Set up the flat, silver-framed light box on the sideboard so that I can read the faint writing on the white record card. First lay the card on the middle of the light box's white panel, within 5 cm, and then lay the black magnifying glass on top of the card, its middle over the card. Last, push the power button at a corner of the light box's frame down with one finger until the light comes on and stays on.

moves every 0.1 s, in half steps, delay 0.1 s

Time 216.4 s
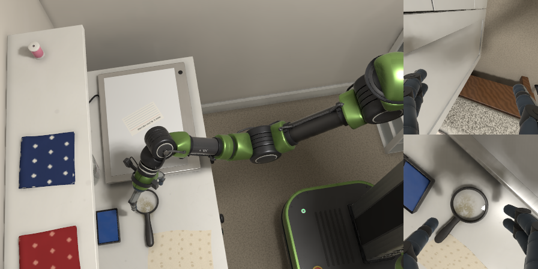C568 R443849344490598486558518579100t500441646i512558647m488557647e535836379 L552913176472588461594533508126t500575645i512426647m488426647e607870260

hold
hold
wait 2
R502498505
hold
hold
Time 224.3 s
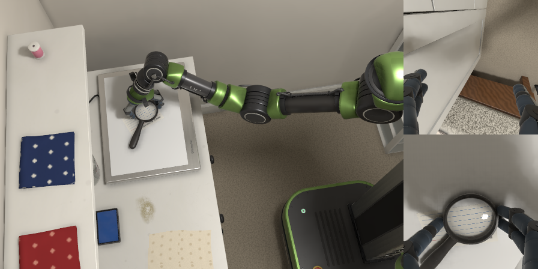C568 R437858421500600500588500548081t500450645i512548647m488548647e532830411 L552913176472588461594533508126t500575645i512426647m488426647e607870260

Rt500495500i500505500m500505500
Rt500497500m500504500
hold
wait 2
R502484501t500496500i500505500m500504500
R502458501
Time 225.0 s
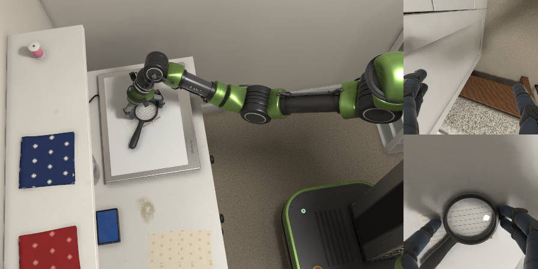C568 R437858421499600500588501548090t500446645i512553647m488553647e532830411 L552913176472588461594533508126t500575645i512426647m488426647e607870260

R514440514499500502500
R537438537499500504500i500501500
R564454564496500505500
R580472585496500505500
R587488594496500505500
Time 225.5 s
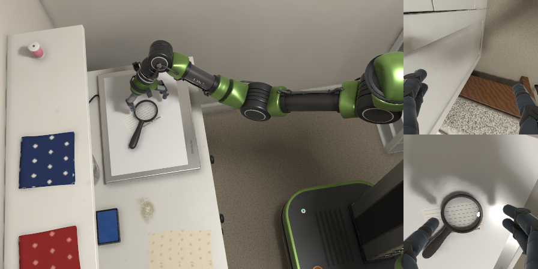C568 R444847428497600499588504548098t500442645i512557647m488557647e536833417 L551913176472588461594533508126t500575645i512426647m488426647e607870260

R590496597496500505500
R590502597495500507500
R590504597495500507500
R591508595496500505500
R591510595496500505500
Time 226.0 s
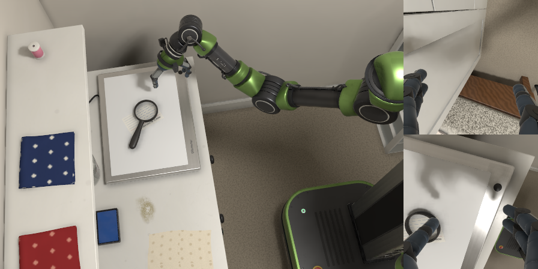C568 R463846449491600496587510548098t500442645i512557647m488557647e548842428 L552913176472588461594533508126t500575645i512426647m488426647e607870260

R583510588496500505500
R569510572496500505500
R548506550
R527502525
hold
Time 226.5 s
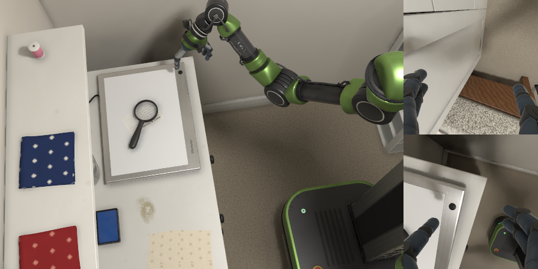C568 R478849465487599493587514547098t500442645i512557647m488557647e556846434 L552913176472588461594533508126t500575645i512426647m488426647e607870260

hold
R501498498
hold
R502510501501500498500
R501532503504500495500
R500548504505500493500
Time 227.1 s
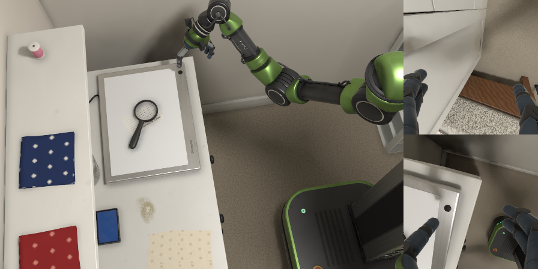C568 R479849466488599493587514547098t500442645i512557647m488557647e557846435 L551913176472588461594533508126t500575645i512426647m488426647e607870260

R500550504505500493500
R503542503
R504532501
R502520501
hold
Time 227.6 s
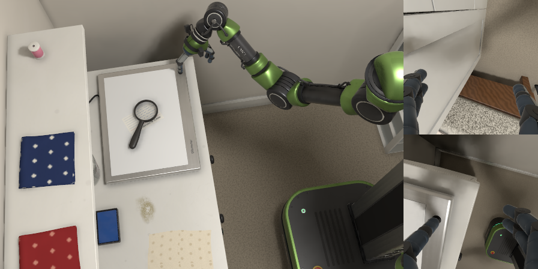C568 R479860467492600496587509548098t500442645i512557647m488557647e559849432 L552913176472588461594533508126t500575645i512426647m488426647e607870260

hold
R503504499
Rt500500501
hold
R503490499
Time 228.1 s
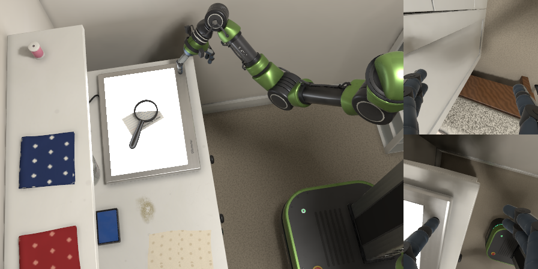C568 R479860467491600496587510548098t500442645i512557647m488557647e559849432 L552913176472588461594533508126t500575645i512426647m488426647e607870260

R501464498
R510436502496500505500t500491500i500509500m500509500
R528414506492500516500t500486500i500514500m500514500
R548412509484500526500t500488500
R558418511481500534500
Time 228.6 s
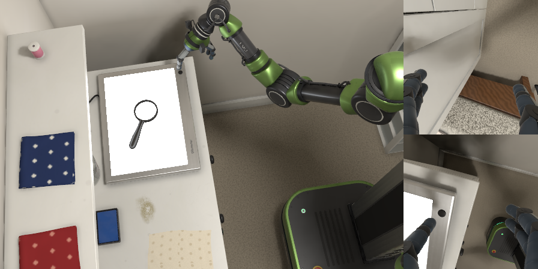C568 R481851467488599494587514547114t500434646i512564647m488564647e558847435 L551913176473588461594533508126t500575645i512426647m488426647e607870260

R556432510479498533500t500499500
R549446507483498530500
R533462504488500521500
R519480501
R508492501497500503500
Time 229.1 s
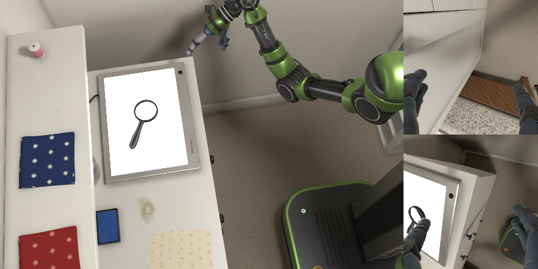C568 R491836469465592481580540544126t500428646i512571647m488571647e568850440 L552913176472588461594533508126t500575645i512426647m488426647e607870260

hold
hold
hold
hold
hold
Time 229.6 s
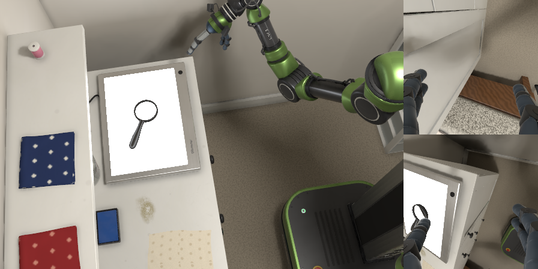C568 R492836469464591480580541544125t500428646i512571647m488571647e568850440 L551913176472588461594533508126t500575645i512426647m488426647e607870260

hold
hold
hold
hold
hold
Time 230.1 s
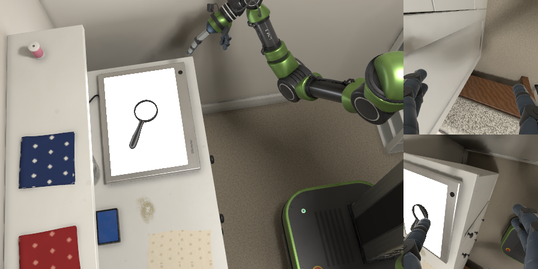C568 R492836469464591480580541544125t500428646i512571647m488571647e568850440 L551913176472588461594533508126t500575645i512426647m488426647e607870260

hold
